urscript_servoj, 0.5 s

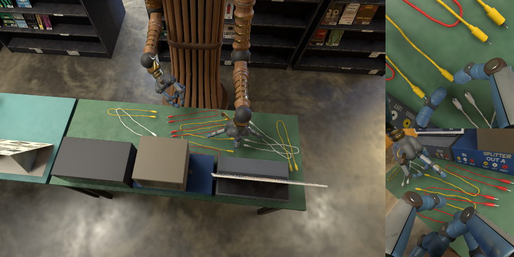R joints 1 -34 -4 131 44 -56 100, 450 -39 953, 60 63 -50, -1 -62 -79, 27, tips 0 -22 178, -26 0 114, 0 25 179, -34 0 132. L joints 39 8 -39 99 6 -106 4, 579 282 827, -1 0 -100, -100 -7 1, 25, tips 0 23 163, 146 0 157, 0 -22 163, -146 0 157. Torso joints 499. Base. Camera 1098 121 2061, -41 -6 -91, -9 100 -3
servoj([0.0109, -0.5889, -0.0712, 2.2921, 0.7663, -0.9859, 1.7369]) # right
rq_move(219) # right
set_thumb([0.000, -0.022, 0.178]) # right
set_index([-0.026, 0.000, 0.114]) # right
set_middle([0.000, 0.025, 0.179]) # right
set_ring([-0.034, 0.000, 0.132]) # right
servoj([0.6891, 0.1437, -0.6765, 1.7341, 0.0976, -1.8504, 0.0770]) # left
rq_move(222) # left
set_thumb([0.000, 0.023, 0.163]) # left
set_index([0.146, 0.000, 0.157]) # left
set_middle([0.000, -0.022, 0.163]) # left
set_ring([-0.146, 0.000, 0.157]) # left
set_torso([0.499])
set_base([0.000, 0.000, 0.0000])

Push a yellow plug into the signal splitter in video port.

set_middle([0.000, 0.024, 0.179]) # right
set_ring([-0.034, 0.001, 0.133]) # right
servoj([0.6862, 0.1290, -0.6713, 1.6814, 0.0820, -1.7807, 0.0750]) # left
set_thumb([0.000, 0.022, 0.163]) # left
set_middle([0.000, -0.023, 0.162]) # left
set_base([0.000, 0.000, 0.0003])
